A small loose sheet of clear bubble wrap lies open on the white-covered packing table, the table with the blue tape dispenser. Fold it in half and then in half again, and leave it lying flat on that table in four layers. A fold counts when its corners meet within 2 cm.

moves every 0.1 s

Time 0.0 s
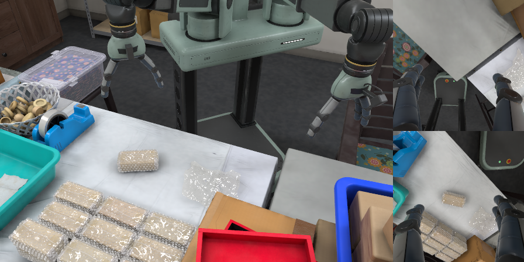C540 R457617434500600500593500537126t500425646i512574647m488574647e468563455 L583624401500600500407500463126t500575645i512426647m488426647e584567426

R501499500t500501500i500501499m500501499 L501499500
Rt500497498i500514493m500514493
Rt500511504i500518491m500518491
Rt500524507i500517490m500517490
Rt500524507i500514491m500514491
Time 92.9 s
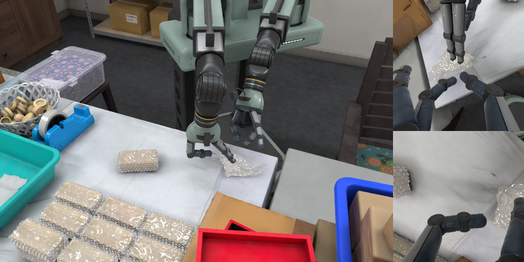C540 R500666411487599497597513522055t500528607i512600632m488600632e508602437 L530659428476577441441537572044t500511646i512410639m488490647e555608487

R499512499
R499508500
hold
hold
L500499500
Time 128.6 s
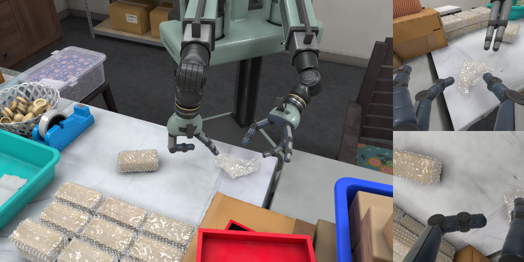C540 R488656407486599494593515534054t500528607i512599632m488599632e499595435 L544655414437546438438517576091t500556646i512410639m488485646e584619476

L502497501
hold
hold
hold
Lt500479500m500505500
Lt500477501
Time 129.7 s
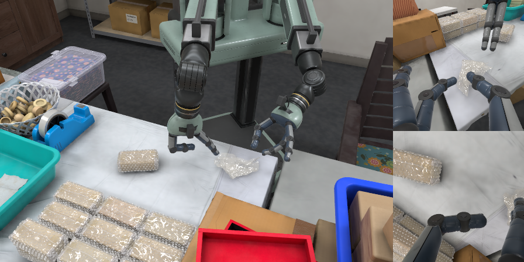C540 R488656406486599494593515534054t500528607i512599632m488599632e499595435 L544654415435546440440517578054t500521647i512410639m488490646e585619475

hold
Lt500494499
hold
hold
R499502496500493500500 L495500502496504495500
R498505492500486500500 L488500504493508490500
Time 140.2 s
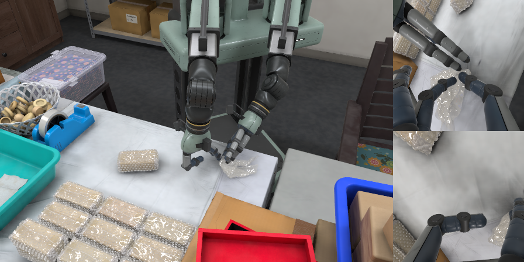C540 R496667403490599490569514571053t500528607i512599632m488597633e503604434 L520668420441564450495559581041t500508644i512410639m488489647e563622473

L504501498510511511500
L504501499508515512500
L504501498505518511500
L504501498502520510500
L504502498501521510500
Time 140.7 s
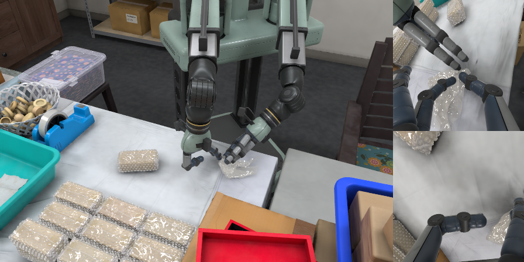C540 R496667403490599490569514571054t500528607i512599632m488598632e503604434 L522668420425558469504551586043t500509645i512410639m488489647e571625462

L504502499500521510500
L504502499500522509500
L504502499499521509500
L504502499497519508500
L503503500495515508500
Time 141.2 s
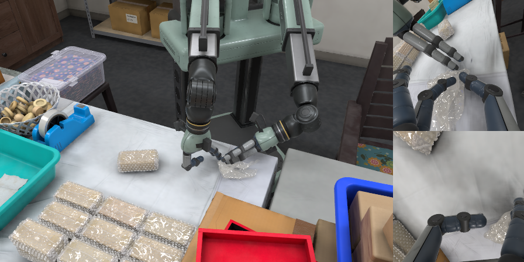C540 R496667403490599490569514571054t500528607i512599632m488599632e503604434 L523668420413548491521553582043t500509645i512410639m488489647e578632449

R502498501 L502503501490508507500
R503497502500499500500 L501504501486502505500
R505497503 L501503501487499503500
R505498503 Lt500503501
R505500503 Lt500505501
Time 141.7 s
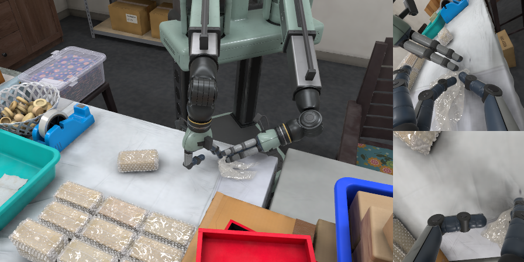C540 R497666404490599490569514571054t500528607i512599632m488599632e504603434 L523668420409541490522565572042t500509645i512410639m488490646e580635449

R504502502 Lt500507502
R503504501 Lt500508502
R502505501 Lt500509502
R501504500
hold
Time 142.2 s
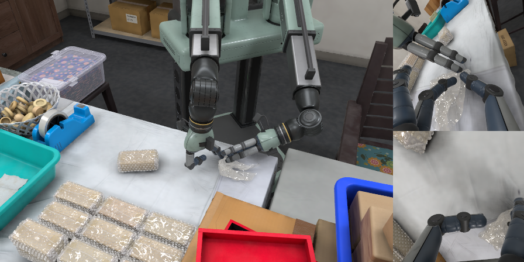C540 R498668404491599490569514571054t500528607i512599632m488599632e505604435 L523668420410542490522566572044t500511646i512410639m488490646e580634449

hold
Lt500507501
Lt500506501
hold
R501500499502501503500 Lt500505501
R501500499505502508500
R502499498508503512500 Lt500504502
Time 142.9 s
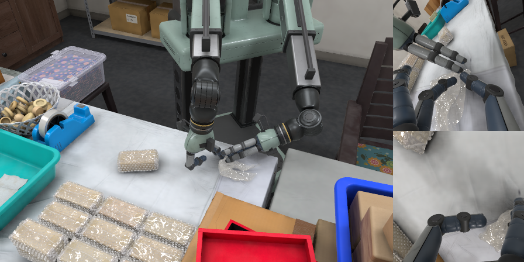C540 R498668404488599492569514571054t500528607i512599632m488599632e506605434 L523668420410542490522565572044t500511645i512410639m488490646e580634449

R501499498510503515500
R501500498510503515500 Lt500503502
R501503498509503512500
R501506499506503509500 Lt500504501
R500509499504503506500 Lt500505500
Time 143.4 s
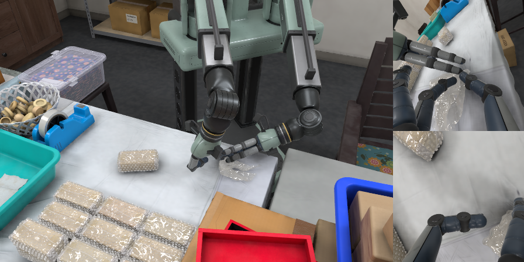C540 R498668404472596505569516571055t500528607i512599632m488601630e514606425 L523668420410542490522566572043t500510646i512410639m488490646e580634450

R500510499502502505500
Lt500506499
R501507500500501503500 L500506500
hold
Lt500505501
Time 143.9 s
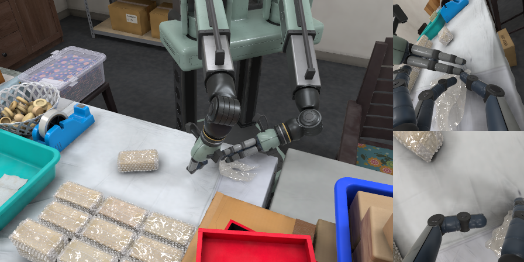C540 R498669404471595510569514571056t500528607i512599632m488602629e514608422 L523668420410542490522565572044t500511644i512410639m488490646e580634449

Lt500505502
L501505501t500505503
L502498501499500502500t500505503
L504489501500500501500t500505503
L505483501500499500500
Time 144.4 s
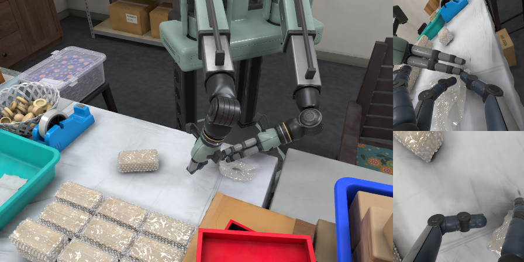C540 R498669404471595510569513571056t500528607i512599632m488603628e514608422 L524667420410542490522565572046t500513647i512410639m488490647e580634450

L507481502501497500500t500501500
L509484503503492500500t500497498
L511489504506487499500t500496498
L510492503506485499500
L507495502
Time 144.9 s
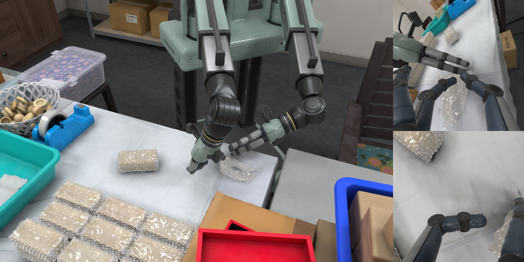C540 R498669404471595510570513571056t500528607i512599632m488603628e514608422 L527662421412544482515561578044t500512646i512410639m488490646e582628456

hold
L502499500501498500500
hold
hold
hold
R500499500500500500500
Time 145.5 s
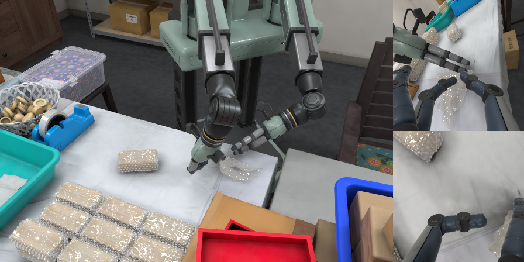C540 R498669404471595510570513571056t500528607i512599632m488603628e514608422 L528661421413544478511560579044t500511646i512410639m488490646e582627458

hold
R500500500
hold
hold
L503497501502495499500
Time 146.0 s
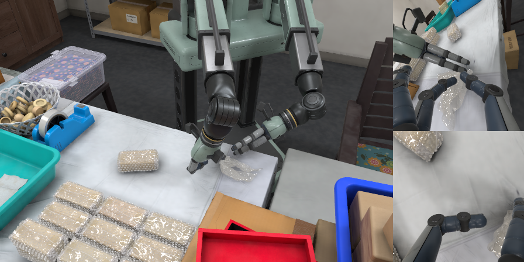C540 R498669404472595511569512571056t500528607i512599632m488602629e514607422 L528661421413544478511560579044t500511646i512410639m488490646e582627458

L506496503504491499500
L509494505506486498500
L511493505508482498500
L512493505509480498500
L512493505509479498500
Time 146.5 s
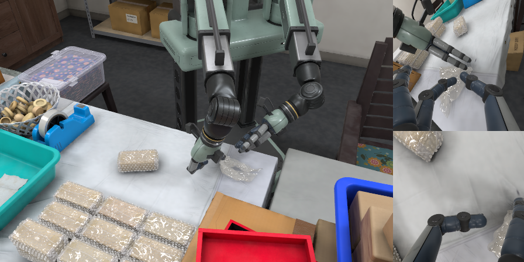C540 R498669404472595511569512571056t500528607i512599632m488602629e514607422 L531659422419548467497553585044t500511646i512410639m488490646e582622467

L512493505508479498500
L511493505508480498500
L509494503506485499500
hold
hold
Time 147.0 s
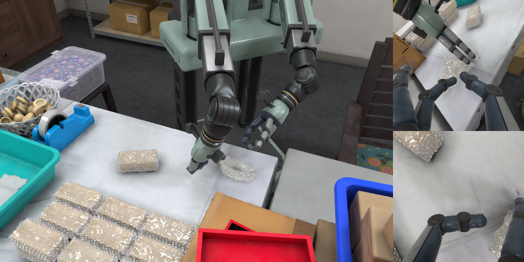C540 R498669404472595511569512571056t500528607i512599632m488602629e514607422 L535657424430554454477545587044t500511646i512410639m488490646e580618476

hold
hold
hold
R499493500
R499486500
R498480500499502501500
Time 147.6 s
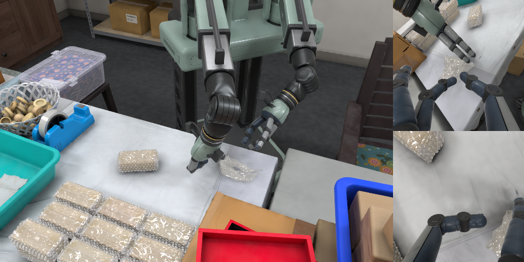C540 R498667404472595511569513571055t500528607i512599632m488601630e514606422 L536657423430554453476544586044t500511646i512410639m488490646e580617476

R498479501498504500500
R496482504496509499500
R494487507493515498500
R493490509492519497500
R492491509491522496500
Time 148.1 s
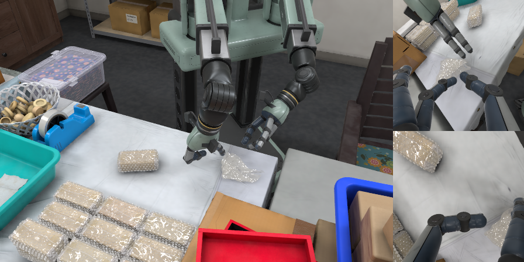C540 R496661405475596508579516560054t500528607i512599632m488599631e511600425 L536657423430554453476544586044t500511646i512410639m488490646e580617476

R493492509491522496500
R492492510491523496500
R493493510491522496500
R492492510491523496500
R492492510491523496500
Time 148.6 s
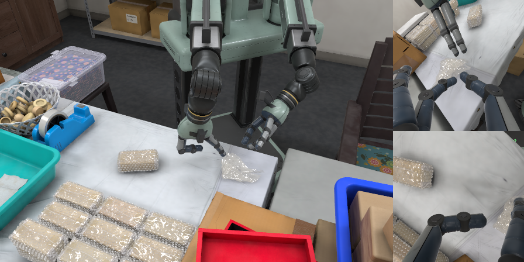C540 R493658409482598503594516530054t500528607i512599632m488599631e505597432 L536657423430554453476544586044t500511646i512410639m488490646e580617476

R493492509491521497500
R495495507493515498500
hold
hold
R500499500
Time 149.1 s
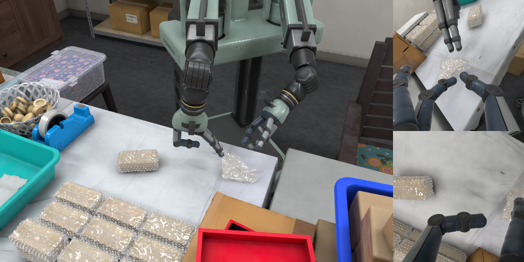C540 R491657412485599498598515510054t500528607i512599632m488599631e502595438 L536657424430554453476544586044t500511646i512410639m488490646e580617476

hold
hold
R498501501503494500500 L498501498498507498500
R495503501505487501500 L496502495495515496500
R493506501507481501500 L495503492494520495500
R492507501507480501500 L494503491493522495500
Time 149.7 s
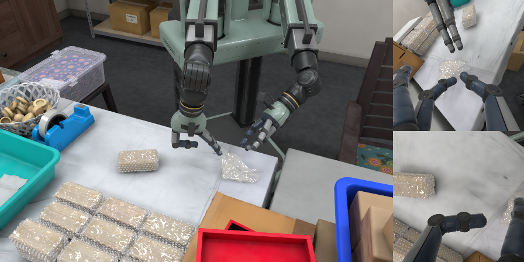C540 R490658412485599500597515521054t500528607i512599632m488599631e501596437 L534658422427555460488548587044t500511646i512410639m488490646e581618471

R493508501507481501500 L494503491493523495500
R495509501506485501500 L494504491493523495500
R497512501504490501500 L494504491493523494500
R499515501 L493504491493523494500
R501518501 L493503491493523495500
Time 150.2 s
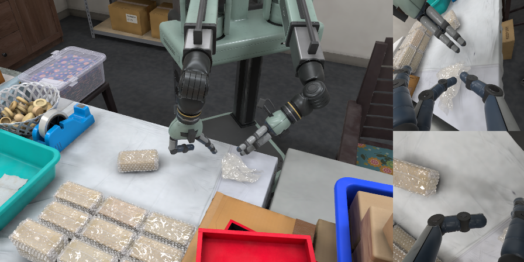C540 R488662412483598504591514540054t500528607i512599632m488599631e500600434 L532660419421558478519556580044t500511646i512410639m488490646e581619457

R501517500500499500500 L493504492494521495500
R501512500 L495507494496515497500
R501507500 L496512497
L498515499499503499500
L498517500
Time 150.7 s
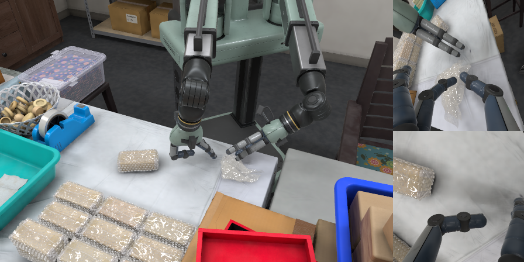C540 R488667412483598504590514541054t500528607i512599632m488599631e500604434 L529664417421560491537559572044t500511646i512410639m488490646e579621447

L498516500
L498516500
L499511501
hold
L500503500
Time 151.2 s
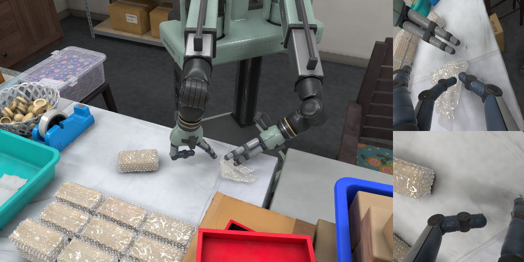C540 R488667412483598504590514541054t500528607i512599632m488599631e500604434 L529669418421560490537560571041t500508645i512410639m488490647e579625447

R500499500
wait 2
R504500499
R508500499
R510500498
R510499499
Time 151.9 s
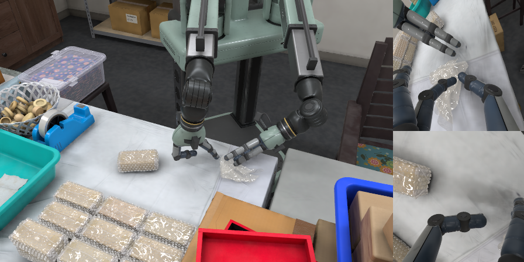C540 R490667412483598504590514541054t500528607i512599632m488599631e501604434 L529669417421560490537559571040t500507644i512410639m488490647e579625447

R510499499501500501500
R510498499502500501500
R509497499
R509496500502500501500
R509496500502500501500
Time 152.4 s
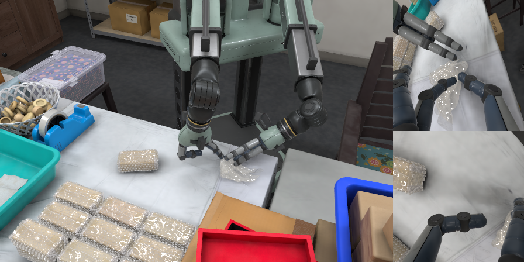C540 R494667412482598506590514541054t500528607i512599632m488599631e505604433 L529669417421560490537559571040t500507644i512410639m488490647e579625447

R509497500502500501500
R509498500502500501500
R508500501502500501500
R507503500502500501500
R505505500502500501500
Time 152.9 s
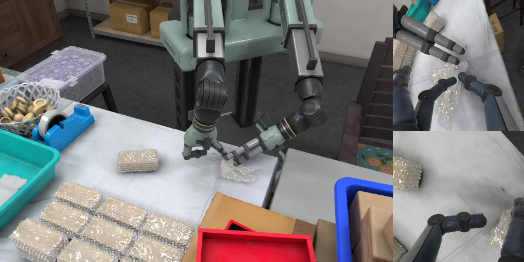C540 R497667412480598509590514542054t500528607i512599632m488599632e508604432 L529669417421560490537559571040t500507644i512410639m488490647e579625447

R503504500502500500500
hold
R501501500
hold
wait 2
R500503499505500503500
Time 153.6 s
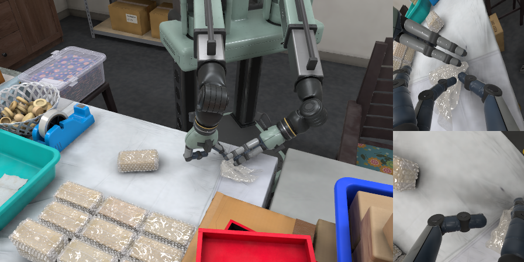C540 R497668412481598510590513542054t500528607i512599632m488599632e509605431 L529669417421560490537559571040t500507644i512410639m488490647e579625447

R501506498509500506500
R501508497510500507500
R501507497509500506500
hold
R501502499
